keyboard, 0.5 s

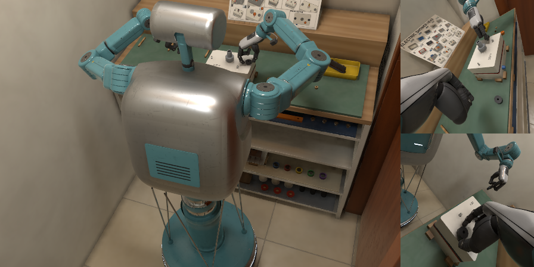R 100 1051 1337, 0 100 -1, -99 0 16, 17, tips 9 25 124, 22 68 125, 6 44 70. L -204 1020 1403, 0 100 0, -87 0 -49, 0, tips 21 -44 80, 17 -48 125, 7 -43 75. Base. Camera 1984, -8 74 66, 99 10 0

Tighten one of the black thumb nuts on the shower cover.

R> x17 thumb 8 16 -2 index -5 -16 -4
